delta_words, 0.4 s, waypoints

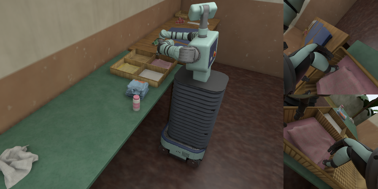R 199 930 1941, 0 100 0, -47 0 -88, 29, tips 13 19 105, 18 60 105, 3 60 106. L 325 929 1873, 0 100 0, -47 0 -88, 28, tips 13 -19 105, 18 -60 105, 4 -60 106. Base. Camera 1016, 1 60 80, 100 -2 0

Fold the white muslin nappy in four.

R left 14 up 57 near 13 cw 2 open 6t500497500i500503500m500503500 L left 33 up 55 near 28 ccw 5 open 7t500504500i500497500m500497500
